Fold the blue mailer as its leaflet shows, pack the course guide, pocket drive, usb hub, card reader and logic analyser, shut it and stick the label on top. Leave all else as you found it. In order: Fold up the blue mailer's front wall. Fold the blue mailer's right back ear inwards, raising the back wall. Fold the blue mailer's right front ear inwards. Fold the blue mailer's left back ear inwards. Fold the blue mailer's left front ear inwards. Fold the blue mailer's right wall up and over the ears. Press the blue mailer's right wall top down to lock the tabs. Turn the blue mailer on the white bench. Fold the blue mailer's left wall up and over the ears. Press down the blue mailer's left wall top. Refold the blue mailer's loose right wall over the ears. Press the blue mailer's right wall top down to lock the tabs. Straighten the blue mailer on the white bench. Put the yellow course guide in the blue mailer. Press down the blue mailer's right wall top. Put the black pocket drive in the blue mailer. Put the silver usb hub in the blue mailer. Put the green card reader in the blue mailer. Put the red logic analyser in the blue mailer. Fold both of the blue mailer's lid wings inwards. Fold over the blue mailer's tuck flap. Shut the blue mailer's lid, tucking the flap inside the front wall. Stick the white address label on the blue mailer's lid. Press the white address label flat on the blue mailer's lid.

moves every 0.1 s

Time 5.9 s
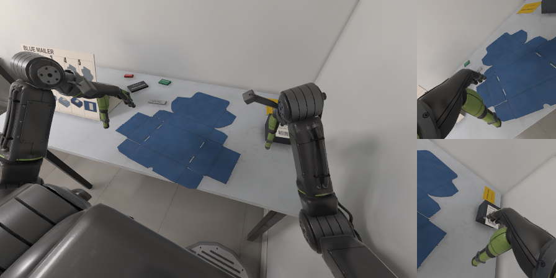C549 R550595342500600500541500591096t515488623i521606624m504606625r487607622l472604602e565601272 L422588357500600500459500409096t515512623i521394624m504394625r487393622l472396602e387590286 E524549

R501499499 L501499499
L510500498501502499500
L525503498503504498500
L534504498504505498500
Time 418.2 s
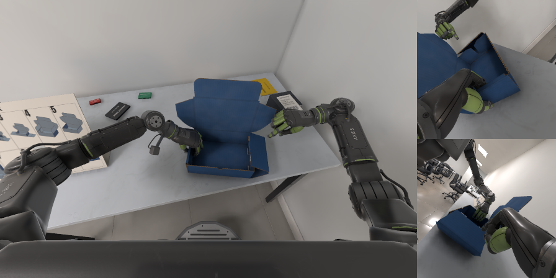C554 R559620341441581494420441493000t521556590i520565629m505546585r489542577l476539569e599600276 L482644335509600500400509502007t509473626i522453621m504450622r488449619l472426609e398587290 E500555

Rt499502512i500512501m500506509r499505509l499504508
Rt498497514i500512500m500507509r500506509l499505508
Rt498494514i500512500m500508509r500507509l500506508
Rt497491513i500512499m500509509r500508509l500507507
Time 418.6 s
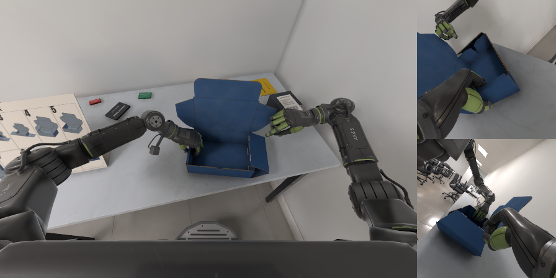C554 R559620341441581494420441492000t519555608i520579629m505554597r488549589l474545580e599600276 L482644335509600500400509502007t509473626i522453621m504450622r488449619l472426609e398587290 E500555

Rt498492510i500512499m500510508r499508508l501507507
Rt498493507i500512498m500511507r500509508l500508506
Rt498493506i501512498m500512507r500510507l498508506
Rt498491507i501512498m500512506r500511506l499508505 Lt500499500i502490504m500490504r500490503l501492500
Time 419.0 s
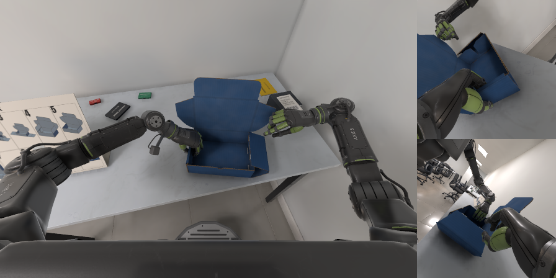C554 R559620341441581494420441492020t517545619i520591628m505568608r488561600l474555589e599600276 L482644335509600500400509502007t510473626i522453621m504450622r488449619l472426609e398587290 E500555

Ri501511497m499513505r500512506l500505504 Lt500499500i501490502m500490502r501489502l503492500
Ri500511497m499512504r500509505l500503504 Lt500501500i501488503m500489502r501486503l502484497
Rm500509504r500506504l501502503 Lt500501500i502483504m500483505r501483504l500485496
Rm500506504r500504504l501503503 Li502483504m500483505r500483503l499487496
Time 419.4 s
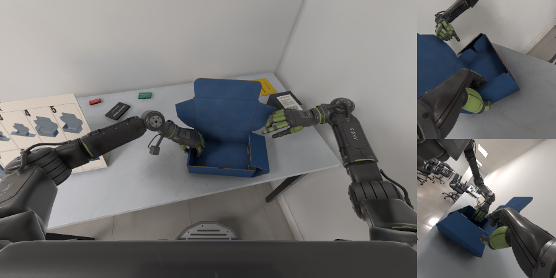C554 R559620341441581494420441492041t515538625i521605624m504583614r488573607l474561594e599600276 L482644335509600499400509502022t510474626i524437625m504435626r489432623l474409607e398587290 E500555

Rm500505503r500504504l501503503 Li500482502m500482504r500483502l499492497
Rm500505503r500504504l501503503 Li498482500m500484501r500482500l499495498
Rm500505503r500504503l500503503 Li497482499m500485500r499482499l499496499
Rm500504503r500504503l500503503 Li498482498m500486499r499482498
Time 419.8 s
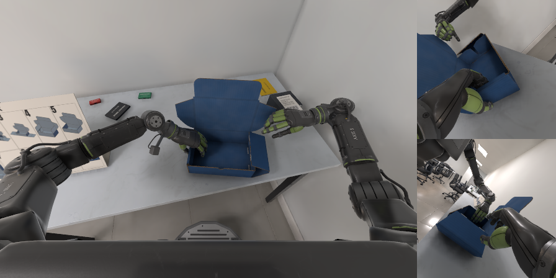C554 R559620341441581494420441492045t515538625i521606624m504590619r488578613l475565598e599600276 L482644335509600499400509502046t510474626i523413627m504412630r488408625l472400604e398587290 E500555

Rm500504503r500504503l500503503 Li498487498m500486498r499483496l500497499
Rm500505502r500504503l500503502 Lt500499500i499491498m500487497r499488497l499495497
Rm500505502r500504503l500504502 Li499494499m500488496
Rm500505502r500505502l500504502 Lm500491497r500498499
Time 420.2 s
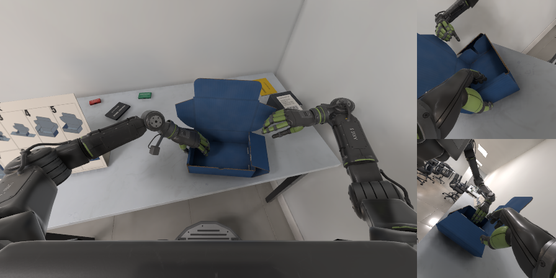C554 R559620341441581494420441492048t515538625i521606624m504596622r488584617l475569602e599600276 L482644335509600499400509502062t510473626i521398625m504395626r487391621l472396603e398587290 E500555

Rm500505502r500505502l500504502 Li500496499
Rm500505502r500505502l500504502 Li500495498
Rm500505501r500505502l500504502 L499499498
Rm500505501r500505502l500504502
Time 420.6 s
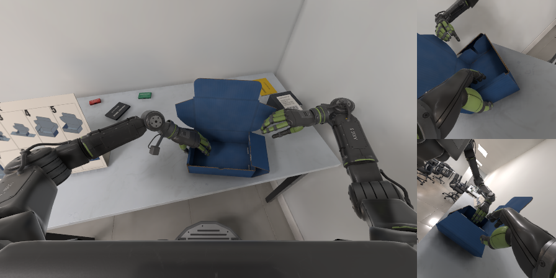C554 R559620341441581494420441492052t515538625i521606624m504603625r488591619l475575605e599600276 L482644335509600499400509502067t510473626i521392623m504390625r487391621l472397603e398587290 E500555

Rr500505501l500504501
Rr500505501l500504501 L499498499
Rr500505501l499504501
Rr500505501l499504501
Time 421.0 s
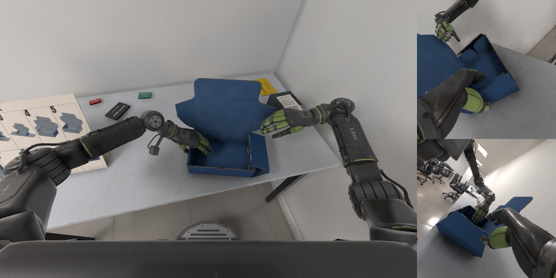C554 R559620341441581494420441492053t515538625i521606624m504607625r488599621l474581607e599600276 L482644335509600499400509502067t510473626i521391623m504390625r487391621l472397603e397587290 E500555

R499502493500502500500r500505501l499504501 L500501499500500502500
R500506483500506500500r500505500l500504500 L499504499500500507500
R501510474500509500500r500505500l500505500e509515461 L500506498501500510500
R502511470501510500500l500505500 L500507498501500511500
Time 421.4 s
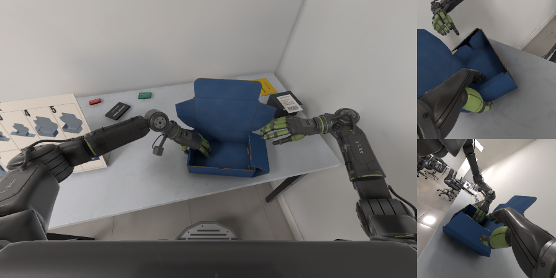C554 R559623334441581500419441500053t515538625i521606624m504607625r488606622l473587607e602603266 L481646335499600500400499502067t510473626i521391623m504390625r487391621l472397603e399586292 E500555

R501513474501509500500r500502500 L500506498501500509500
R499516482500506501500l499504500 L500505499
R497521490500503502500l499504499 L499505499
R495525496500501503500l499505499 L498507499
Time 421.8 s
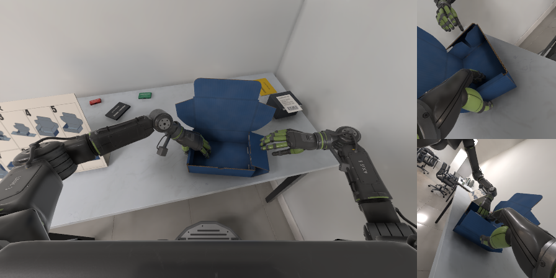C554 R559631328440580506420440506053t515538625i521606624m504607625r488607622l472592607e603607254 L482648335494600501400494502067t510473626i521391623m504391624r487391621l472396603e401585295 E500555

R492521499l500504499 L498507499m499499501
R489509500500500501500l500503499 Lm499499502
R488500501l500503499 L498506499m498500503
R487498501l499503499 L498506499499500503500m497500502
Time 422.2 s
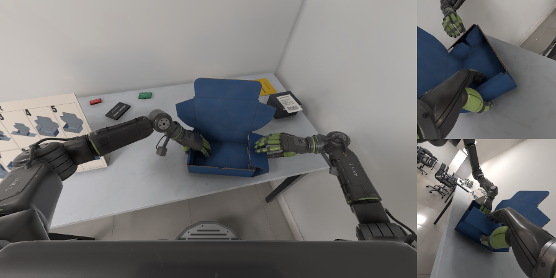C554 R555635329439579505421438506054t515538625i521606624m504607625r488607622l472597605e600609254 L482648336496600501400496502067t510473626i521391623m505391626r487391621l472396603e401586295 E500555

R486497501500500499500t500501499 Lm496499502
R485495502500500497500t499499499l500502499e495503501 Lm495498500
R483495502500500495500t499497499l500502499 Lm495497499
R483496502499500494500t499497499 Lm495495498
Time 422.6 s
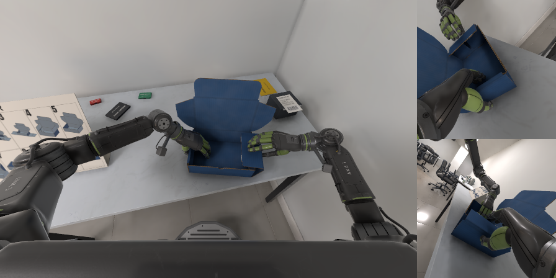C554 R548634329443582505418443507056t515536624i521606624m504607625r488607622l471600604e599610255 L482648336496600501400496503067t510473626i521391623m503391625r487391621l472396602e401586295 E500555

R483497501499500493500t499500498 Lm496495497
R484498501500500492500t501506497 Lm497495498
R488499501500500493500t503514495 Lm498496499
Rt505519494 L499505499m499498502
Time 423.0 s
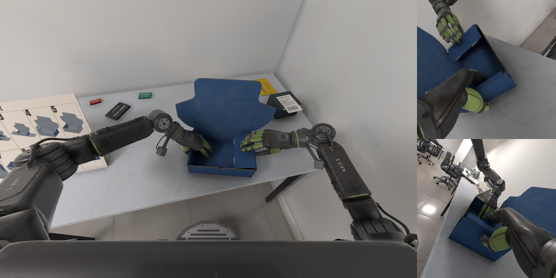C554 R543633330452588504413452507050t516542621i521606624m504607625r488607622l471600604e599610257 L482648336495600501400495503068t510473626i521391623m503388623r487391621l472396602e401586294 E500555

Rt505520493 Lm501502503
R499499499t505517495 Lm501505504
Rt503512497 Lm501505504
Rt500505500
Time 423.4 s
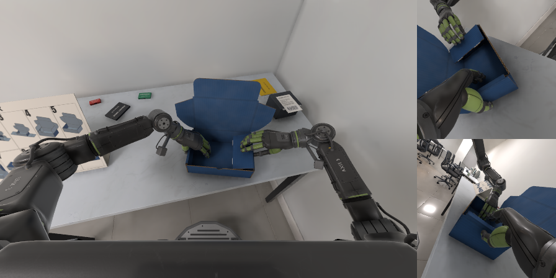C554 R543634330452588504413452507043t519548621i521606624m504607625r488607622l471600604e598610257 L482648336496600501400496503066t509474626i521391623m505393626r487391621l472396602e401586294 E500555

Rt495498502 Lm499500502
R497499500500500499500t492494501 Lm498497500
R498502500500500496500t489491500 Lm497494498
R499505500499501495500t488486500 Lm496493496
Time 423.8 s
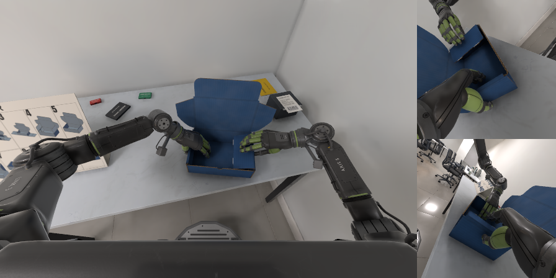C554 R543634330455589504411455507052t510539623i521606624m504607625r488607622l471600604e599610257 L482648336496600501400496502067t510473626i521391623m504391625r487391621l472395602e401586295 E500555

R500505500499501494500t493485500 Lm496492496
R500507499500500494500t502488500 Lm497493497
R499511499500499494500t512499499 Lm498496499
R498512499499500491500t516503499 Lm501501503
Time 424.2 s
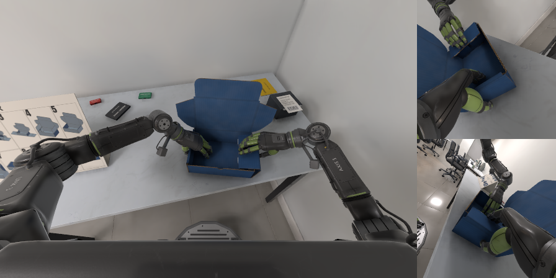C554 R543638330463593503407463508065t514528623i521608623m504609625r488607622l471600604e600609257 L481648336495600501400495502070t510473626i521391623m502385622r487391621l471395602e401586294 E500555

R497511500499500487500t512503499m500498500 Li500504502m503507505
R497508500499500486500i501496501m500495501 Lm504507505
R497506500499500488500i501494502m500493501 Li500499500m505509505
R498504500499500490500i501493502m500492502 Lm505512504
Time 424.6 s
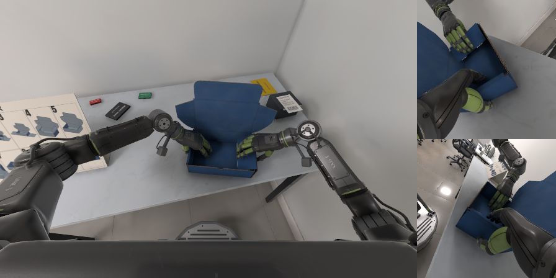C554 R542642330480598502402480508059t523530622i522604625m504604625r488607622l471600604e600607260 L482648336496600501400496502068t510473626i521393624m505387626r487391621l471395602e401586294 E500555

R498502500499500491500i500493503m499494501 Lm504515503
R499501499499500493500i499492502m499499501
R499500499i498494502m499504500 Lm502513502
Ri498503499m500506499 Lm500511501
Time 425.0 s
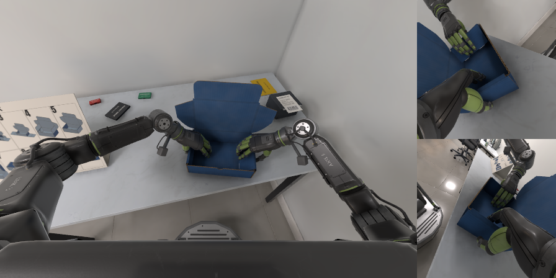C554 R542643330488599501401488508055t523530622i520596627m503604626r488607622l471600604e600607262 L482648336496600501400496502067t510474626i521392623m506390626r487391621l471395602e401586294 E500555

Ri498514495 Lm499510501
Ri499516494 Lm498509500
Ri501516493 Lm498509501
Ri502497501m501490500r500494500l499494503 Lm498510501
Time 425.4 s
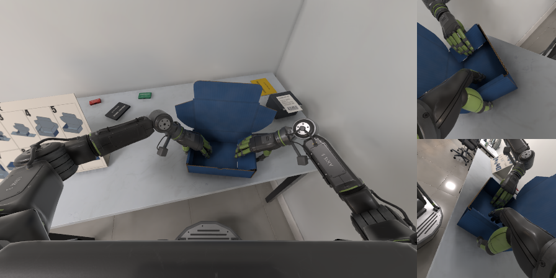C554 R542643330488599501401488508066t523530622i520615620m503607625r488606622l471600604e600607263 L482648336496600501400496502068t509474626i521392623m503390624r487391621l471395602e401586294 E500555

Ri502483506m500482501r499484503l497484505 Lm499510503
Ri502483506m500482501r498482503l497484505 Lm500511504
Ri503482504m498488502r496482501l500487503 Lm501509505
Ri502482502m497489502r498482500l502490501 Lm503509505
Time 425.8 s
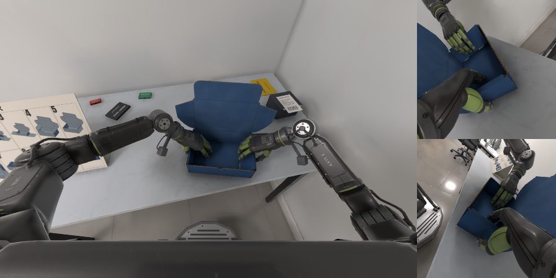C554 R542643330488599501401488508045t523530622i523591627m503589627r484586624l469581610e600607263 L482648336496600501400496503068t509474626i521392623m503390626r487391621l471395602e401586294 E500555

Ri500482501m497490502r499482499
Ri499483500m500488501r500483498l501495499 Lm503510502
Ri499485499m502487499r501483496 Lm503509501
Ri499486499m503486498r503484496 Lm502506500
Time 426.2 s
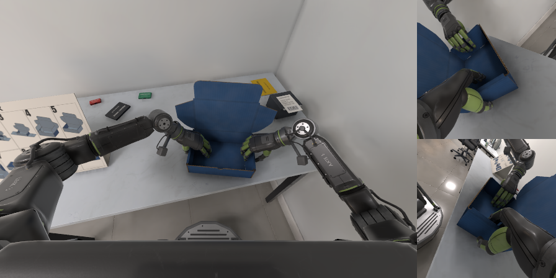C554 R542643330488599501401488508026t523530622i523569627m502573628r484567622l470574609e600607263 L482648336496600501400496502067t509473626i521392623m505390626r487391621l471395602e401586294 E500555

Ri499487498m502487498r504485495 Lm501504499
Ri499487498m501488498r503488496 Lm500504499
Ri499489497m501488497r502492497 Lm499506500
Ri499487496m500490497 Lm498509502
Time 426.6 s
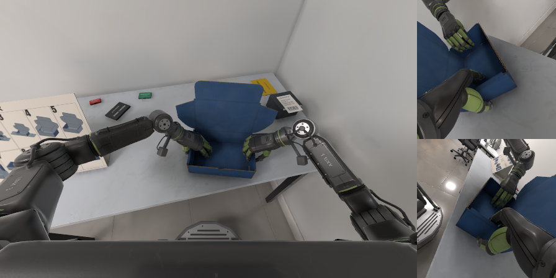C554 R542643330488599501401488508012t523530622i522557626m504557625r487557620l470575609e600607262 L482648335495600501400495502069t509473626i521392623m504387622r487391621l471395602e401586294 E500555

Ri498485494m500492498 Lm498512504
Ri498485494m500490497r501496498 Lm498510505
Ri499485493m501489496r501494498 Lm498509505
Rm501490496r501495498 Lm499510505
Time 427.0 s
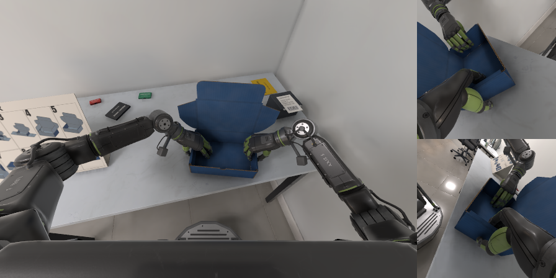C554 R542643330488599501401488508006t523529622i521549623m504549623r489551617l470575609e600607263 L482648335496600501400496503069t510473626i521392623m503385624r487391621l471395602e402586294 E500555

Rt495502500i500490495m501494496 L496502499m501514504
Rt492503499i499493497m501498497 L496497500500499501500m502518504
Ri499497498m501503498 L496485501e495490502
Rt493505499i498501500m501506499 L496470500m502508500
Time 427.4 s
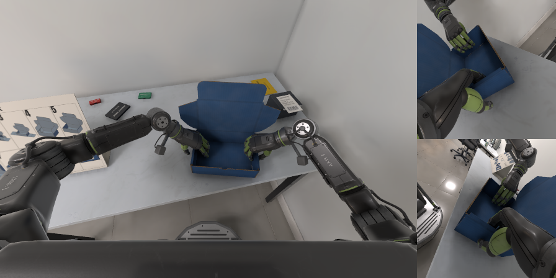C554 R542643330488599501401488508007t518527623i521548622m505549621r489549616l470575609e600607262 L481644335496600501400496502061t510473626i521392623m505401628r487391621l471395602e400585294 E500555

Rt494505499i498506502m500509502 L497461500500500499500m500495498
Rt495505499i498509503m499503503 L497464498500500496500m499490497
Rt498504499i502503501m499498502l502501500 L498468499500500494500m499490498
Ri502499500r500498499 L499469499499500494500
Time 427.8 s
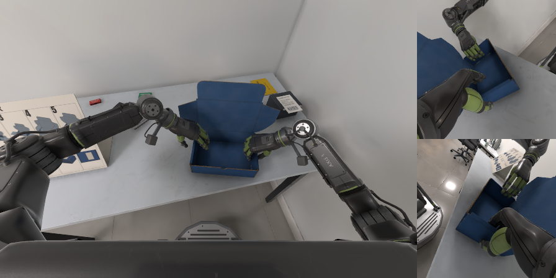C554 R542643329488599501401488508010t514529622i520554625m504553624r489551617l472575609e600607262 L480629336502600501400502502066t510473626i521392623m504392625r487391621l471395602e396579294 E500555

Rt500503500 L501473497499496494500
L503480493500491494500
Rt501502499 L505487490501487494500
L506488490501486494500
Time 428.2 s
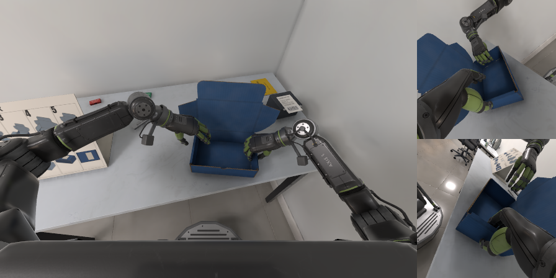C554 R542643329488599501401488508009t514528623i521552624m504552623r489551617l472576609e600607262 L483621333510599502401510488067t510473626i521392623m504391625r487391621l471395602e391578291 E500555

L506487490501486495500e489496492
L506487490500486495500
L505490492500490495500
L502494495500495497500
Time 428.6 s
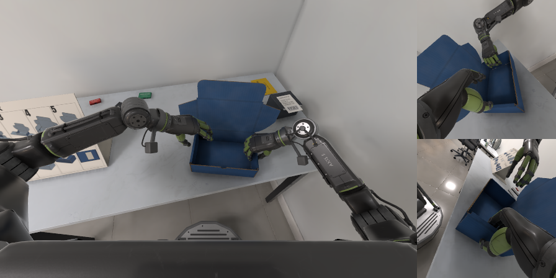C554 R542643330488599501401488508009t515528622i521552624m504552623r489550617l472576609e600607262 L485616330517598505406517471067t510473626i521392623m504391625r487391621l471395602e388576287 E500555

L500498498
hold
hold
Lt504499500i501497499m500499500
Lt528487498i502488494m500492498r500497499
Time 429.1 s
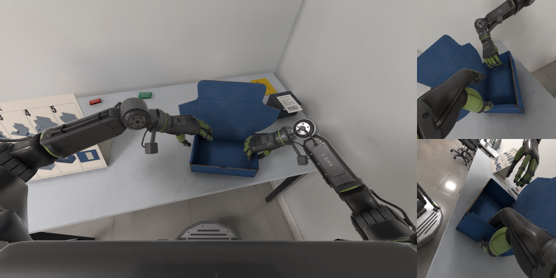C554 R542643330488599501401488508009t515528622i521552624m504552623r489550617l472576609e600607262 L485616330517598505406517471067t511473626i521391623m504390625r487391621l471395602e387576287 E500555

Lt549469487i503479488m500482495r499487495l498496498
Lt549452470i504474481m500468486r497478489l494491493
Lt525444457i504475479m500468481r496476485l491486487
Lt497452459i502486486m500482487l491486486
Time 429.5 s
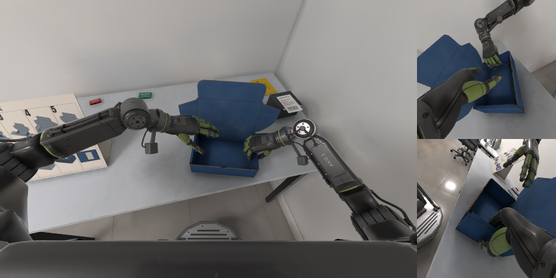C554 R542643330488599501401488508009t515528622i521552624m504552623r489550617l472576609e600607262 L485616330517598505406517471049t570425597i526364606m504357612r484368610l466386595e387576287 E500555

Lm500491492r498490491
Lt491490493i499501501m500497498l498497496
Lt498506505i494521516m500520514r500506505l500501501
Lt496521512i491552526m500569519r502546519l501517512
